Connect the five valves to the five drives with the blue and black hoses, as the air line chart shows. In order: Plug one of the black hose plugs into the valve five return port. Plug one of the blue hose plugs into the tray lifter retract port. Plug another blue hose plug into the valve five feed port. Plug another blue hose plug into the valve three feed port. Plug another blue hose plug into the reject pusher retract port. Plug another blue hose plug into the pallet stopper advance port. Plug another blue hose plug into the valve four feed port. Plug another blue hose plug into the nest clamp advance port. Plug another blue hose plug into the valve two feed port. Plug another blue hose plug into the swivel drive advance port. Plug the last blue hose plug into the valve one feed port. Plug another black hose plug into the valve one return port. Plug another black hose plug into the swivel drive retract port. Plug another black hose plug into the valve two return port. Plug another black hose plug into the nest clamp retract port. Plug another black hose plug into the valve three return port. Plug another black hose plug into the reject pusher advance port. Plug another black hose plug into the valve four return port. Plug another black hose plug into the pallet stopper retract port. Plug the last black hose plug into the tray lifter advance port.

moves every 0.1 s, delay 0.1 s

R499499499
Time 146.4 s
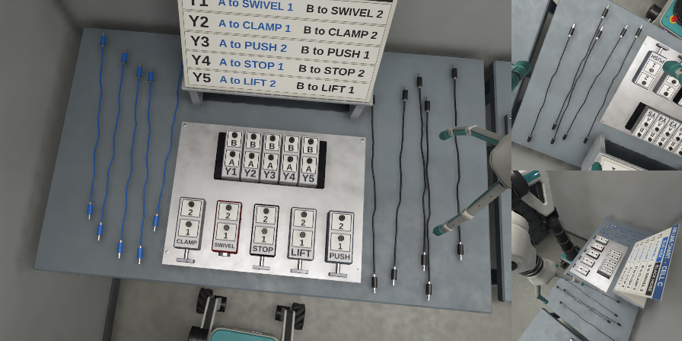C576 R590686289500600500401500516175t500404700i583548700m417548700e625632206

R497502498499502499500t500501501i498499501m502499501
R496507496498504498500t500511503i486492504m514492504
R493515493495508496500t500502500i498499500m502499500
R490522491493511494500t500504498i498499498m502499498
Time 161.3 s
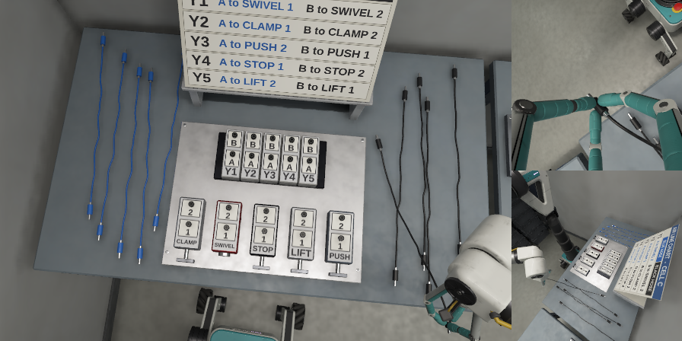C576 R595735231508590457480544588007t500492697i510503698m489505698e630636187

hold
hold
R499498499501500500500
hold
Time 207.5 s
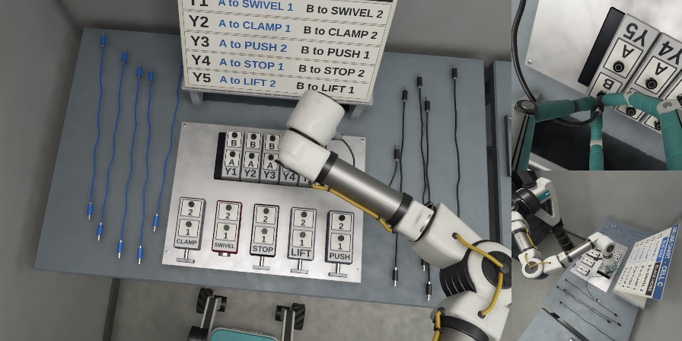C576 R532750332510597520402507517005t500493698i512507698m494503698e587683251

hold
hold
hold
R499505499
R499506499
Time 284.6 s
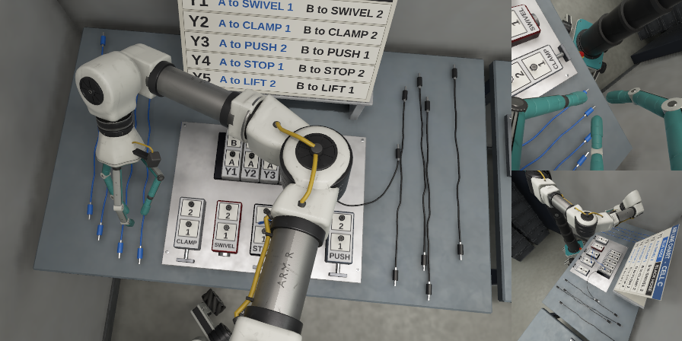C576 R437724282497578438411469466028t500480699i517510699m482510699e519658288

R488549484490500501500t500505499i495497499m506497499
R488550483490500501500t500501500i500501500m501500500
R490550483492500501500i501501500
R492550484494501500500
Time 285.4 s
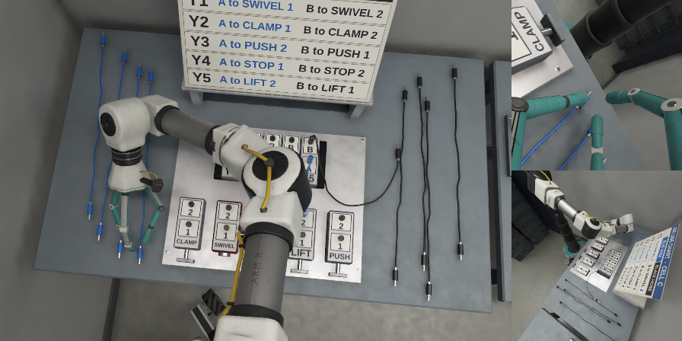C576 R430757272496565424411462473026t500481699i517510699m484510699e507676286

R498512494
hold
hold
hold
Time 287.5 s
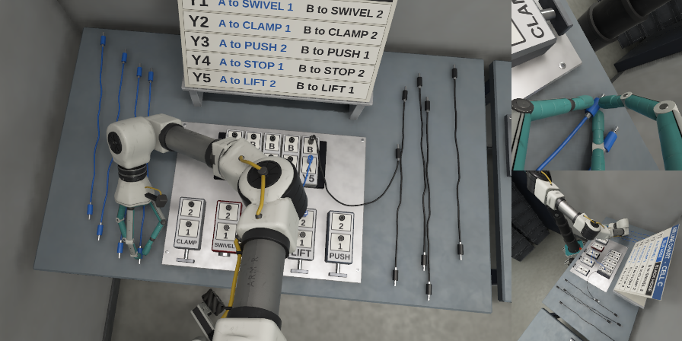C576 R430767267495565424411463474009t500489698i508505697m490508699e505681284

hold
R500499499
R500497499
R500493499m503494498
R500489499
R501483500i501500501m502495499
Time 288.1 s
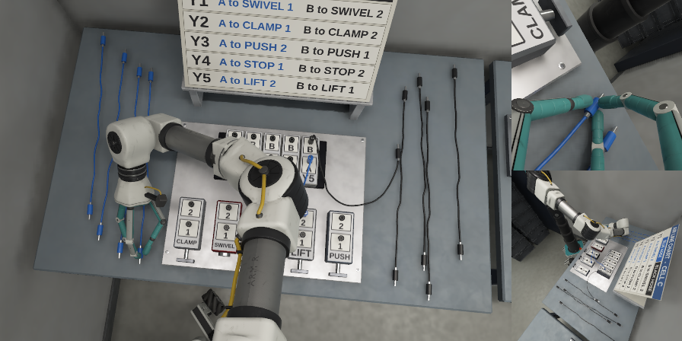C576 R430766267495565424411463474009t500488698i507504697m490507699e506681284

R502479502m502496499
R503473506500499501500
R505470511500497500500
R508473516500492500500
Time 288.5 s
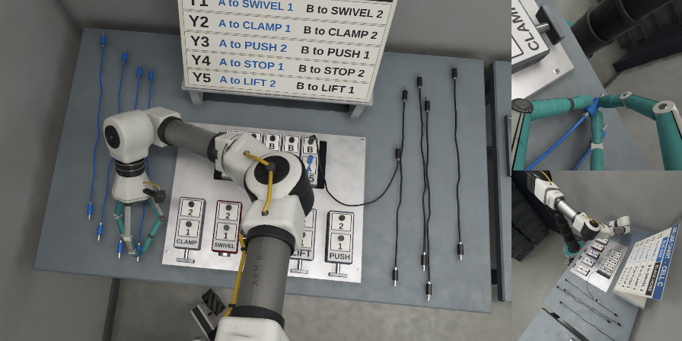C576 R431759269495566425411462473010t500487698i508505698m489507699e508678285

R511479520500488500500
R513485524500485500500
R515488526500483500500
R516489526500482500500
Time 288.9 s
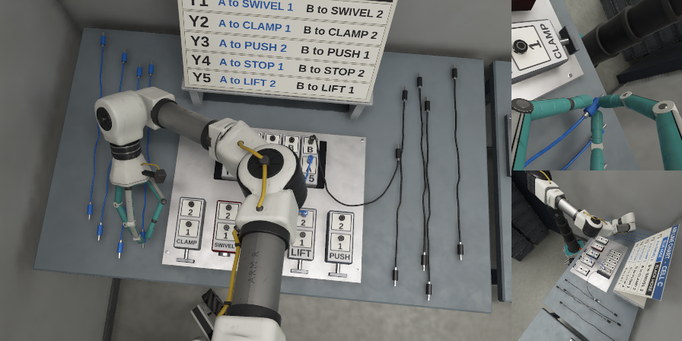C576 R435753276505566425416462461010t500487698i508505698m489507699e505674287

R516490525500481499500
R515490526501482499500
R515491525501482499500
R518495524500482500500
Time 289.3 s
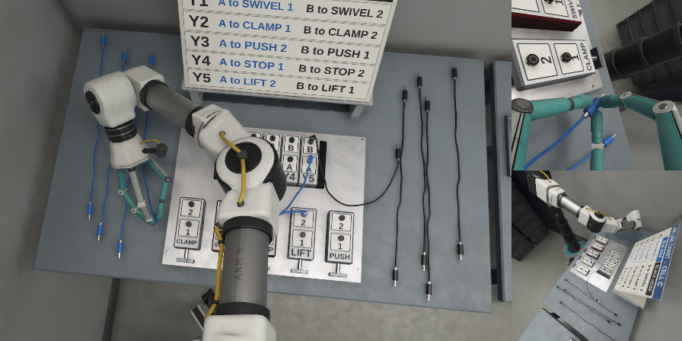C576 R442750286521565427426462445010t500487698i508505698m489507699e497672289

R521500523500483500500
R522506520500485500500
R522509518501488500500
R519510513501490500500
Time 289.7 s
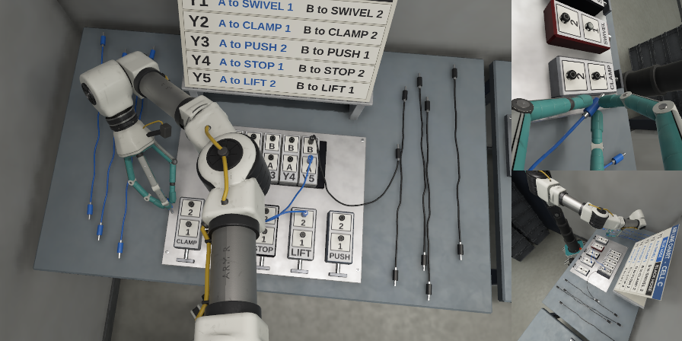C576 R450750294534565432438461432010t500487698i508505698m489507699e490670290

R515508509501493500500
R509504505
R504501502501498499500
hold
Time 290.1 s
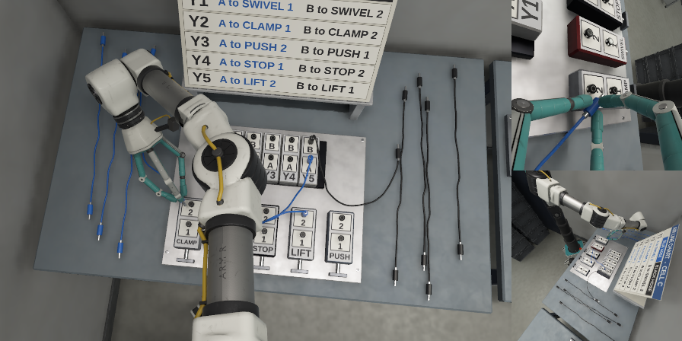C576 R455753298539566435443462427010t500487698i508505698m489507699e488670290

hold
hold
R499502498
R498505497
R498508497
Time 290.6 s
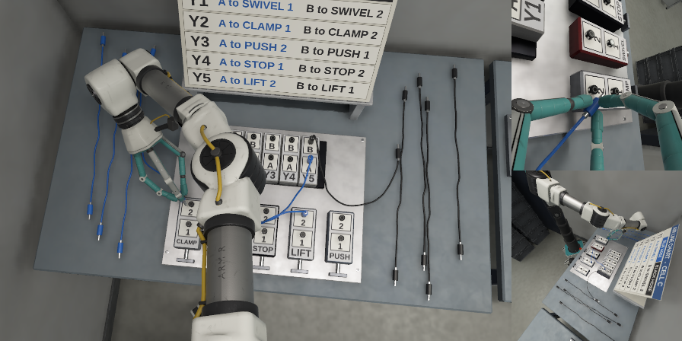C576 R455754298540566436443463427010t500487698i508505698m489507699e488670290

R499508498
R500506499
R500504499m502498499
R499504499t500501500m501499500
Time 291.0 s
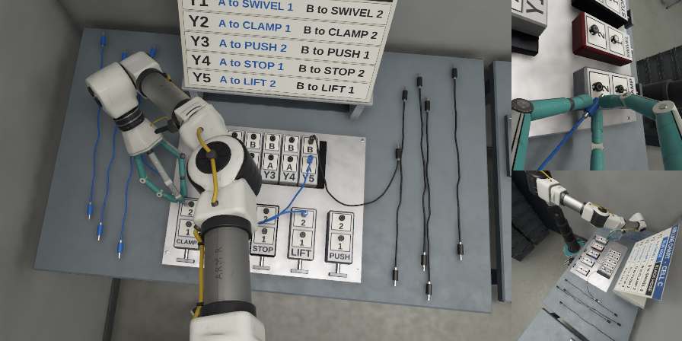C576 R454756298540565436443462427010t500487698i508505698m489507699e486672290

R498505500t500499500m499499500
Ri501500500m498499500
Rt500499500i499499499
hold
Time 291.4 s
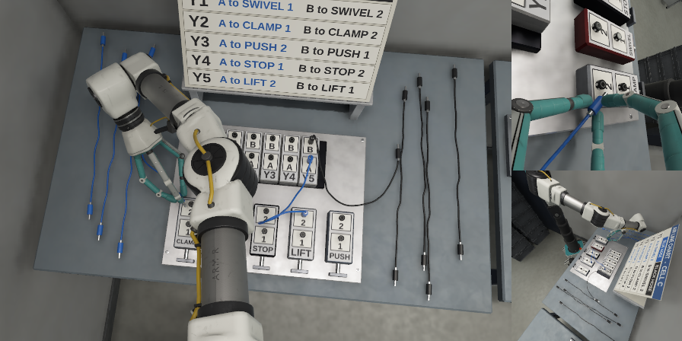C576 R454758299540565436443462427014t500487698i511508699m489507699e484673289

Ri497497499
Rt500501500i497496499
Ri496495499
hold
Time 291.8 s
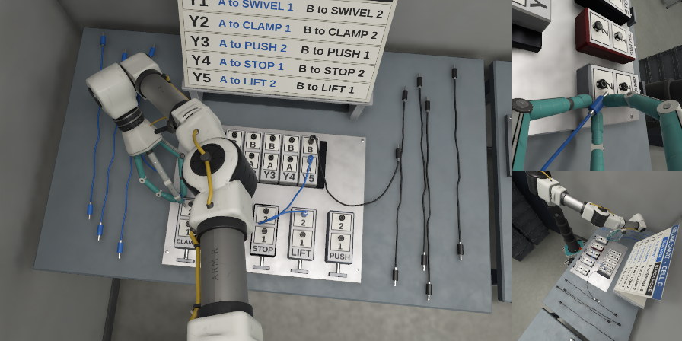C576 R454758299540565436443462427014t500487698i512508699m488507699e484673289

Ri496494499
Rt500499501i500498500
Rt500505498i493494497m508495497
Rt500505498
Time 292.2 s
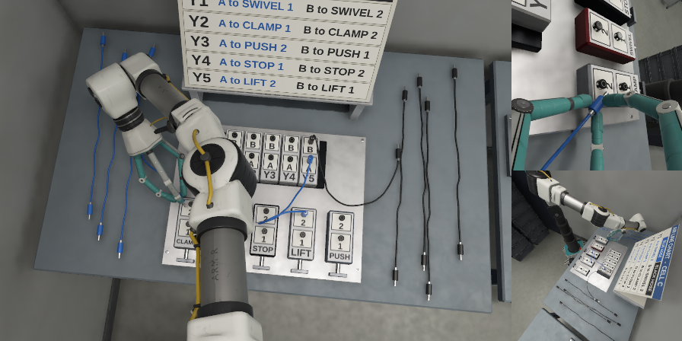C576 R454758299540565436443462427014t500487699i512508699m489507699e484673289

Ri492494497
R501498498t500505499i491493497m507496498
R500497498t500506498i489493496m509495497
R500494498t500507498i488492496m510494496
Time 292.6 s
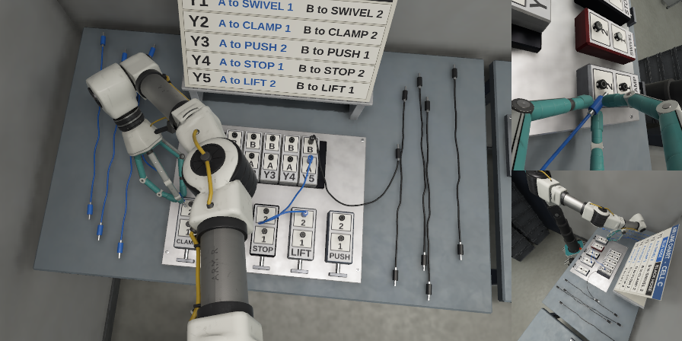C576 R454758299540565436443462427011t500488698i511508699m490506698e484673289

R500491498t500508497i487492495m512494495
R500486497t500508497
R500481495i491494496m511493495e508488504
R499475489e513481506
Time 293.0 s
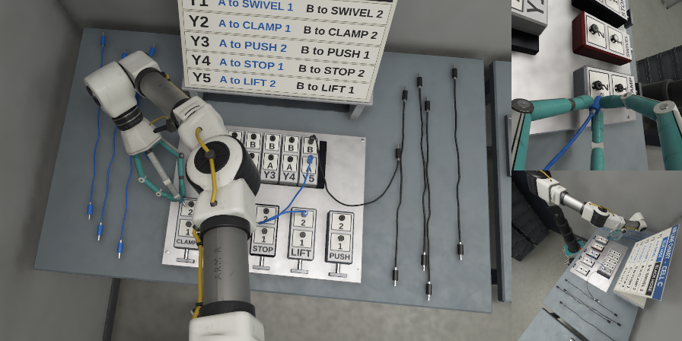C576 R454755298540566436443463427008t500489698i508505698m491506698e486671290

R498470481e518475507
R496472471501501501500
R493478461502501501500e524482503
R492484455502502501500
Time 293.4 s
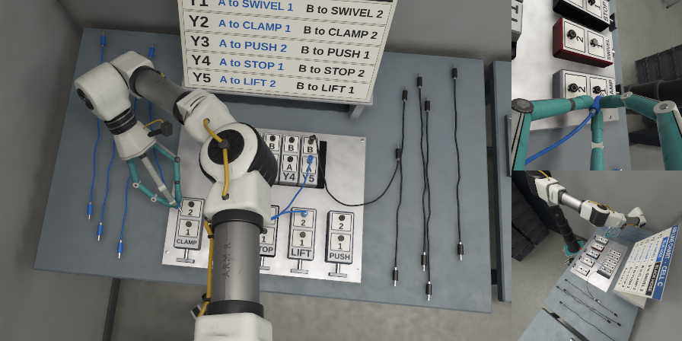C576 R453747292539567437443463426008t500489698i508505698m491506698e492664292

R491487451502502501500i492495497m510492496
R496490451503502501500t500509497i491495496m511491495
R504492452504502502500i492495497m510492496
R514492458505503502500i491494496m512491495
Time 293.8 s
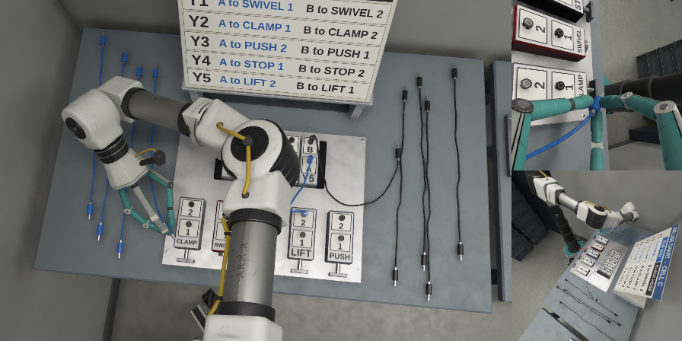C576 R450743276538570439443465426008t500489698i508506698m491505698e501660292

R523491466505503502500t500511497i489493496m514490494
R530489480507504503500t500509497i491494497m512491495
R535487497508504503500i493495497m510492495
R539486510510505504500i493494497
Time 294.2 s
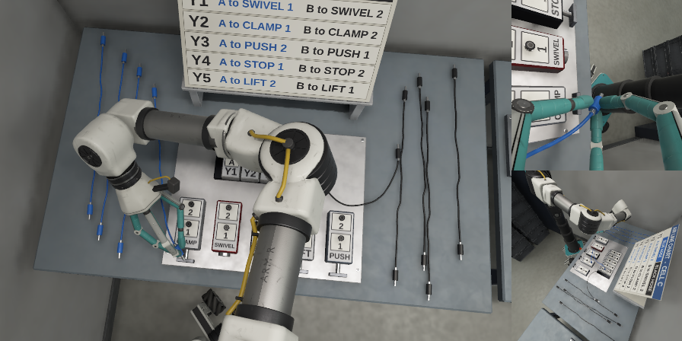C576 R458741267533575443441469425008t500489698i507506698m491505698e514657290

R540485518511505504500m511492495
R540486522512505504500
R540487524512505504500
R538489525513505504500
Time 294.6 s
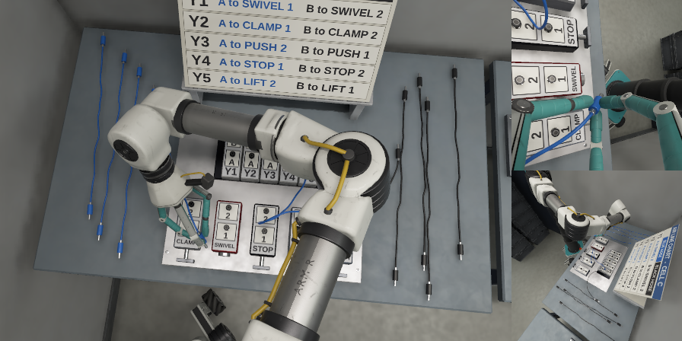C576 R471737274526584452438476425008t500489698i507506698m490505698e532651284

R535491527515506505500
R532493529517506505500
R531495531517506505500
R529496532517506505500
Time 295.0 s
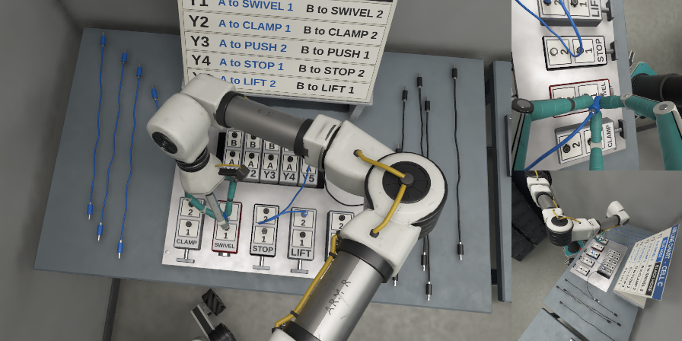C576 R483735285518592466434485426008t500489698i507506698m490505698e547646275

R528497532518507506500
R528497532518507506500
R529497532518507506500i494493497
R529500532518507506500
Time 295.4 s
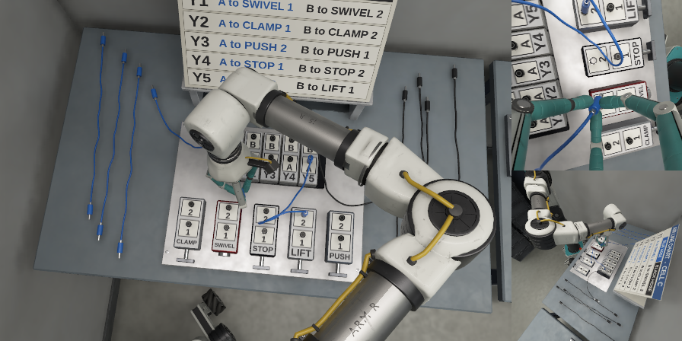C576 R492735298509598484429495430008t500489698i507506698m490505698e558642265

R528503532518507506500
R527508533518507506500
R526512533518507506500
R523516531516506505500
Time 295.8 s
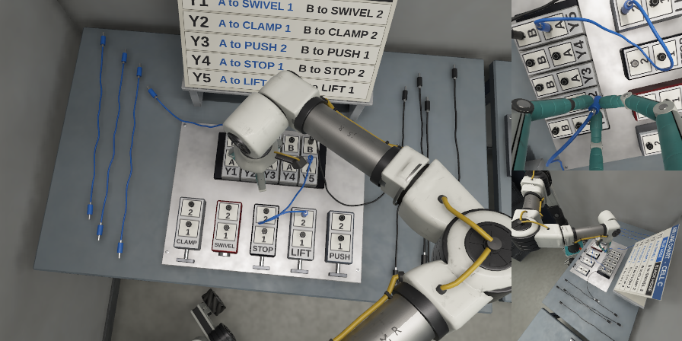C576 R501737311501600504423504436008t500489698i508505698m491505698e566639255

R519518527514505505500t499510497i492492496m513490494e510500485
R514517520511504504500t499512496i490491495m515489493
R509515512508503503500t499510496i492493496m513490494
R504510505t499509497i495494497m510492495
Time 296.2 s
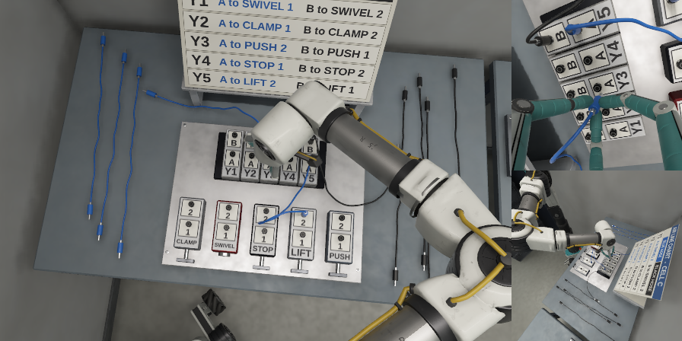C576 R507743321496598519419509442007t500488698i508505698m491504698e570638250

Rt499509497
R500502499t499509497
Rt499509497
hold
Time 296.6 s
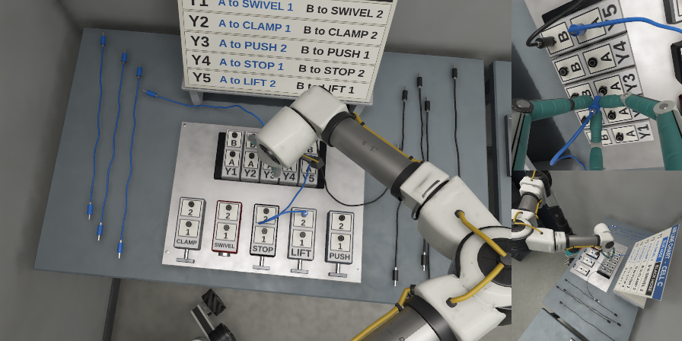C576 R508745322496597522419509443008t500488698i508505698m491504698e570638250

hold
R500500497504500501500
R500501495507500503500
R501503493509500504500
R502504493508500504500
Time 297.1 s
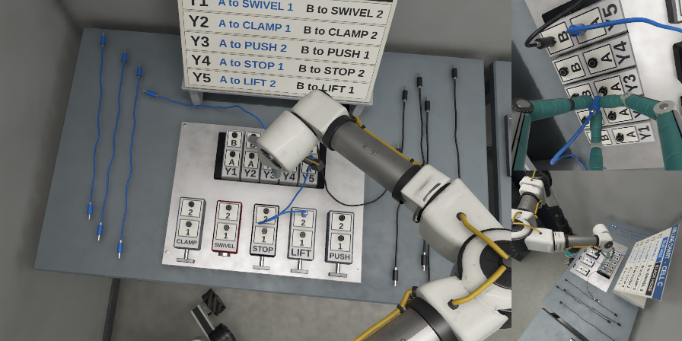C576 R508746322494597525419510443008t500488698i508505698m491504698e571638248

R500503494506500503500
Rt499509497i495495498m511491495
R499499498
hold
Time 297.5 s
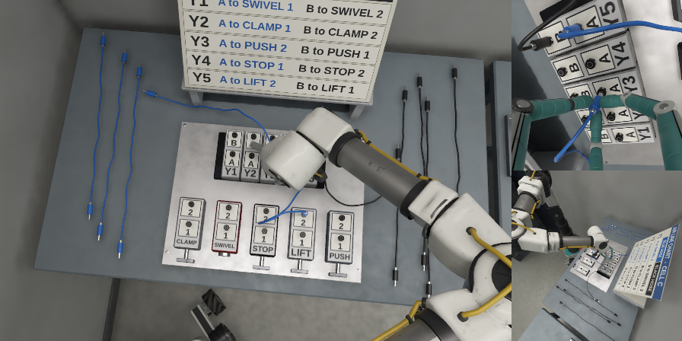C576 R508747321491594533418512444008t500488698i508505698m491504698e573637244

hold
R500500498
R499501498
R498502499
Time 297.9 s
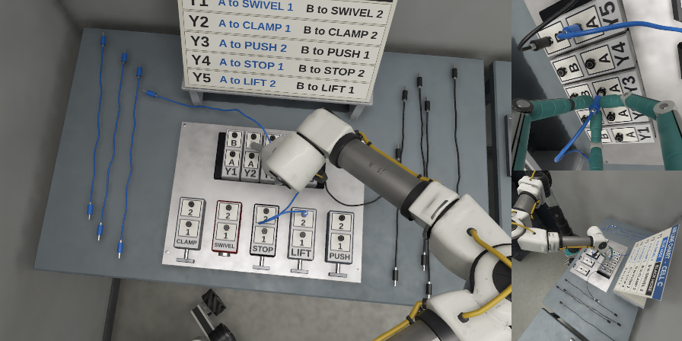C576 R508747321491594533418512444008t500488698i508505698m491504698e573637244

R497502500
R498502500
R498502500
R499502500
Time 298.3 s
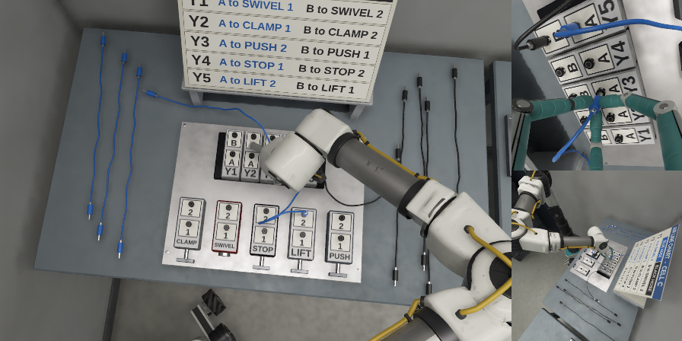C576 R508748321491594533418512444008t500488698i508505698m491504698e573637245

R499501499
R499501498
R500502498
hold
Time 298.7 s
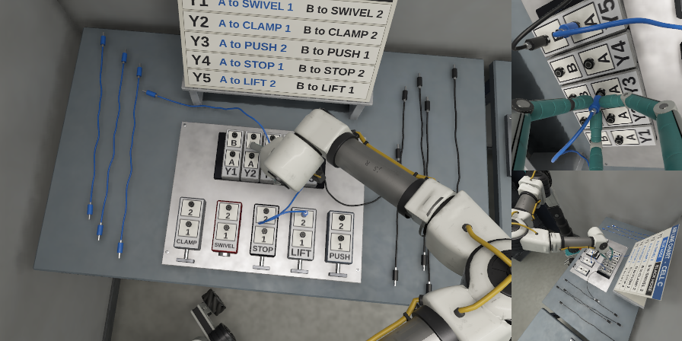C576 R507749322491594533418512444008t500488698i509505698m491504698e573637246

R500501498t499510497m512490494
Rt499512496i492493497m514489493
Rt499514495i490492496m515487492
Rt499514495i489492495m516487492
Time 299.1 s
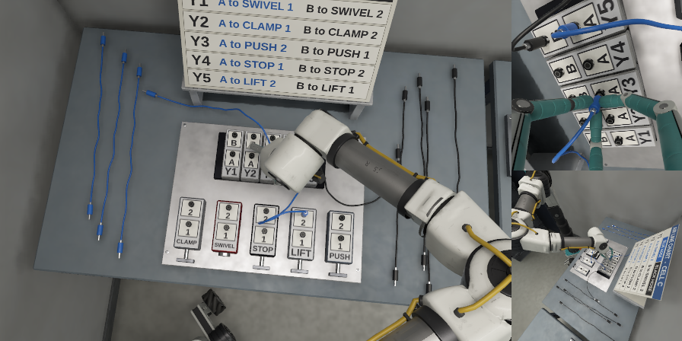C576 R507749321491594533418512444007t500488698i508505698m491504698e572637246

Rt499514495
R499501499t499522491i478486489m525482486
R499503499t499529487i471481484m533478480
R499505499t499529486i470481483m534477479
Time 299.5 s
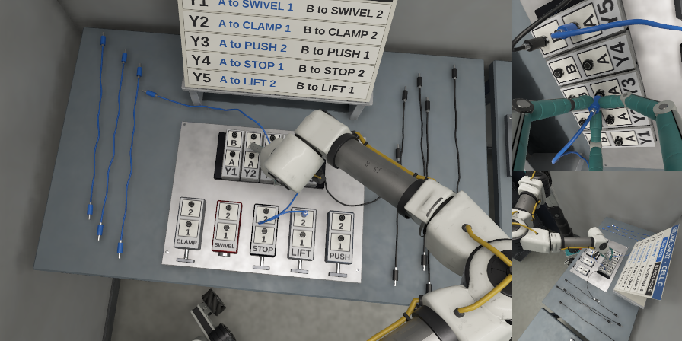C576 R507750321491594533418512444006t500489698i507505697m492504697e572637246

R499506500t499529487
R499507500t499528488
R499509500
R499510500t499527488i472480484
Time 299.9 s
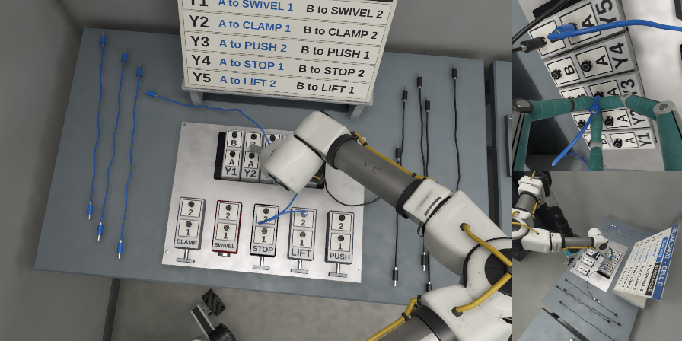C576 R507751321491594533418512444005t500490697i507505697m492504697e572637246

R499511500
hold
R500508500
Ri467481482m535482481
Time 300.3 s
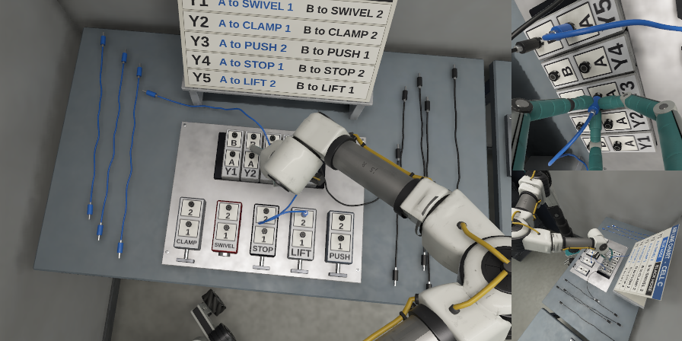C576 R507752321491594533418512444006t500489697i507504697m492503697e572638247

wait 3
R499503500
R499500501t500528488m535480480
R500497501
R500495500
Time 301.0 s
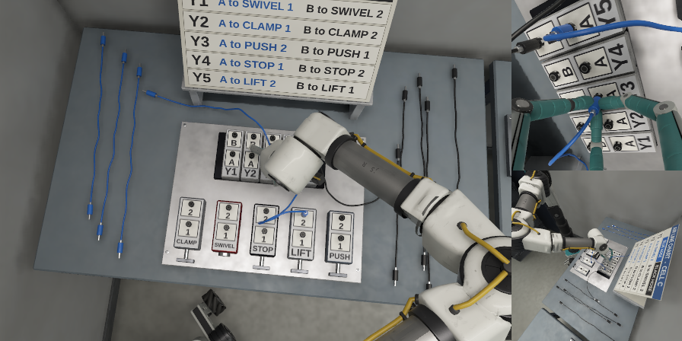C576 R507752321491594533418512444005t500489697i507505697m492504697e572637247

Ri467479480m534479480
hold
hold
Rt500514495i482488491m518488491
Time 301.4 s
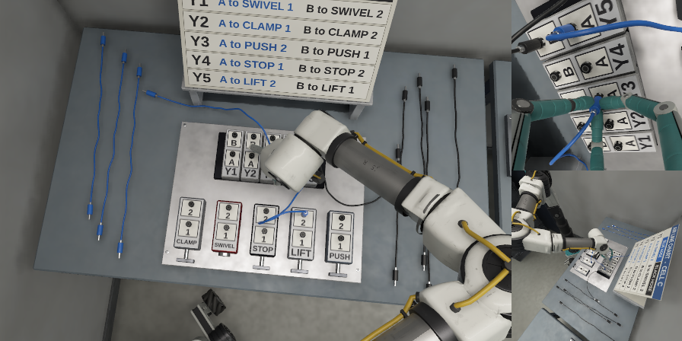C576 R508752322491594532418511444006t500490697i507506697m492505697e572637247

Rt500501500i500500501m500500501
R499497499t500499500i501500500m499500500
Rt500499500i501501500m499501500
R499498498t500498499i501500499m499500499
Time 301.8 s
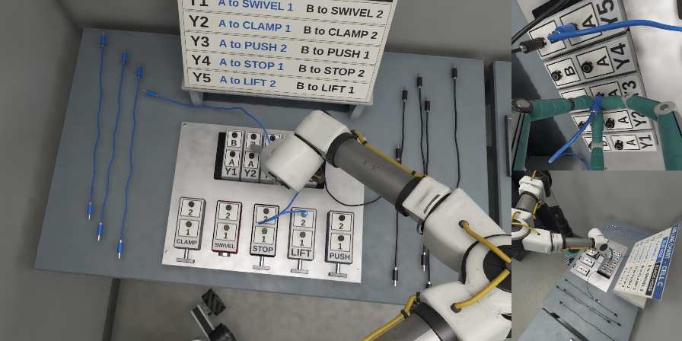C576 R508751322491594533418511444010t500488698i509507698m491506699e572637247

R499498498t500498499i502501499m498501499
Rt500497500i503501500
Rt500498500m497501500
R499496498t500497501i504502501m496502501
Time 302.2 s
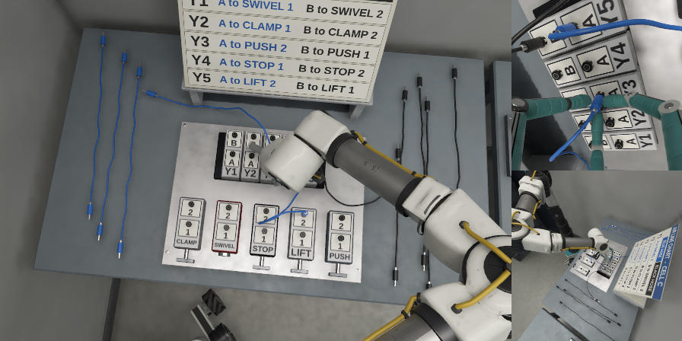C576 R508751322491594533418512444015t500485697i512508698m489507697e572637247

R499490498t500497502i504502501m495502501
R499483498t500496502i504501501m496502501
R499477498i503500501
R500468498m499501501
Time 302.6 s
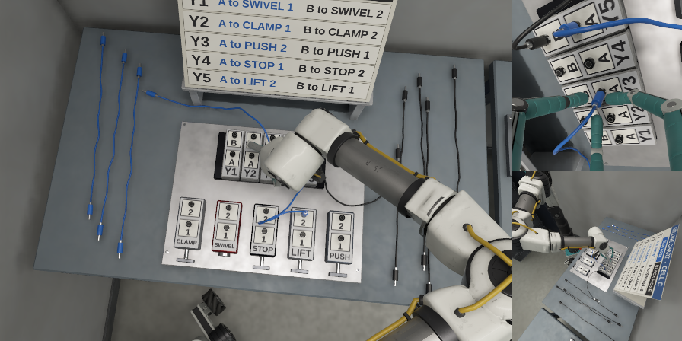C576 R507748322491594533418512444025t500481699i516510699m483510699e573637245

R500457498e508498483
R500457497
R500471497
R500486498
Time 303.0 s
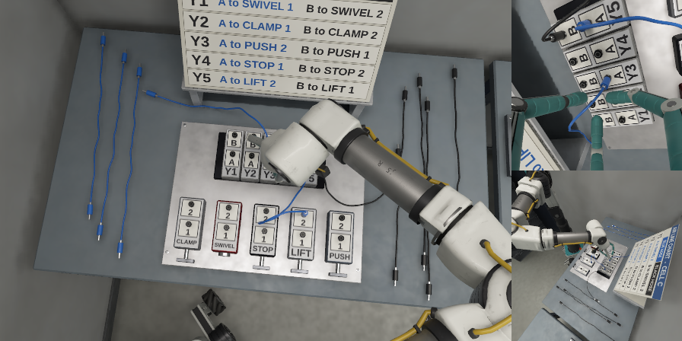C576 R508735321491594533418512444027t500480699i517510699m483510699e575635240

hold
hold
hold
R496489500499496499500
